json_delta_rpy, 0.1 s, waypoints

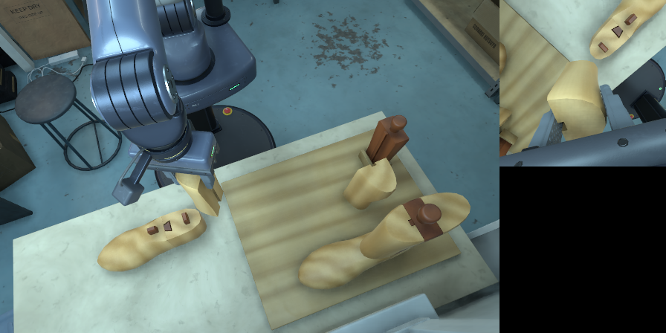R 483 -124 238, 2 3 -100, -62 -78 -4, 45. Base. Camera 726 -116 708, -41 16 -90, 48 87 -7

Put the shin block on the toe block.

{"arm": {"position": {"x": -1.8, "y": -44.7, "z": 0.0}, "rotation": {"roll": 0.0, "pitch": 0.0, "yaw": 12.0}, "grip": 0.32}, "base": {"forward": 0.4, "left": 0.1, "turn_left": 0.0}}
